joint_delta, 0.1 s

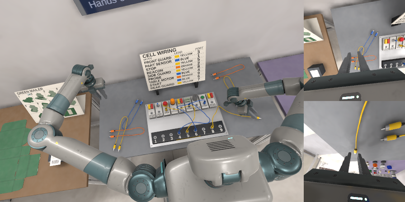R joints 82 52 -119 118 -107 104 8, 394 -442 53, -29 -60 -74, 90 -43 0, 27. L joints 113 63 -113 92 -80 87 27, 599 482 277, 0 0 -100, 0 -100 0, 27. Torso joints 776. Base. Camera 29 108 1163, 47 7 -88, -13 -98 -15

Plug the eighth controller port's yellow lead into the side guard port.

R491501489496475488486500 B500500500
